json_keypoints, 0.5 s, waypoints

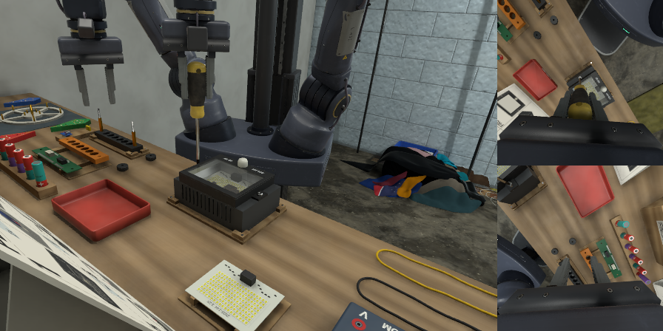R 423 -229 973, 0 0 -100, 72 -70 0, 39. L 430 4 1017, 0 0 -100, -51 86 0, 33. Base. Camera 978 285 1163, -86 -27 -43, -32 94 5
{"right": {"points": [423.9, -229.2, 1092.6, 402.1, -208.2, 972.8, 444.6, -249.4, 972.5]}, "left": {"points": [430.2, 4.3, 1137.0, 416.4, 26.6, 1017.0, 443.5, -18.7, 1017.0]}, "base": [0.0, 0.0, 0.000]}

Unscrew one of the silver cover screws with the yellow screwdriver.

{"right": {"points": [424.1, -229.3, 1092.6, 402.3, -208.4, 972.8, 444.9, -249.6, 972.5]}, "left": {"points": [431.3, 4.7, 1132.4, 421.2, 3.4, 1012.5, 441.0, 6.3, 1012.4]}, "base": [0.0, -0.1, 0.000]}
